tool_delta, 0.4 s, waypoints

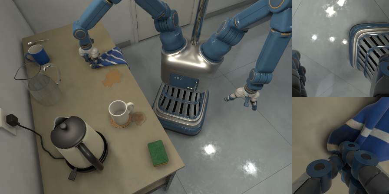R -337 757 757, 0 100 0, 99 0 -13, 0, tips 0 -3 115, 20 7 119, -20 7 119. L 482 862 530, 0 100 0, -94 0 33, 115, tips 0 72 116, 15 -71 117, -15 -71 117. Camera 1584, -3 83 56, 100 4 0

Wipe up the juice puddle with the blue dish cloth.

R447523500500500480500t500504497i496496498m505496498
